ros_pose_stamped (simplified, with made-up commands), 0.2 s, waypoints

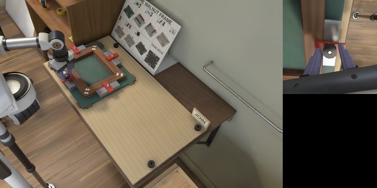R 487 237 77, 0 0 -100, -94 -34 0, 37. Base. Camera 260 -658 1028, 39 49 -78, 82 -58 5
pose: {position: {x: 0.4869, y: 0.2375, z: 0.0774}, orientation: {x: -0.820, y: 0.573, z: 0.000, w: 0.000}}
gripper: {position: 0.0368}
base: {forward: 0.0000, left: 0.0000, turn_left: 0.000}

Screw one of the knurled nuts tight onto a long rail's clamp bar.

pose: {position: {x: 0.4872, y: 0.2375, z: 0.0774}, orientation: {x: -0.826, y: 0.564, z: 0.002, w: 0.000}}
gripper: {position: 0.0000}
